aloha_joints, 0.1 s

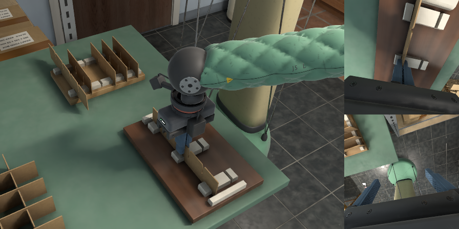R joints 61 42 -80 144 -110 101 -82, 420 -81 239, 0 0 -100, 0 -100 0, 110. L joints 19 77 -46 115 66 -72 -51, 555 517 54, 0 0 -100, -100 -5 0, 1. Torso joints 814. Camera 887 974 696, -39 -60 -70, -87 50 6
[0.339, 1.338, -0.801, 2.002, 1.160, -1.261, -0.893, 0.01, 1.073, 0.729, -1.393, 2.513, -1.926, 1.768, -1.427, 1.00, 0.814]

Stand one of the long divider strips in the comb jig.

[0.338, 1.338, -0.802, 2.002, 1.161, -1.260, -0.893, 0.22, 1.073, 0.730, -1.392, 2.514, -1.926, 1.768, -1.427, 1.00, 0.814]
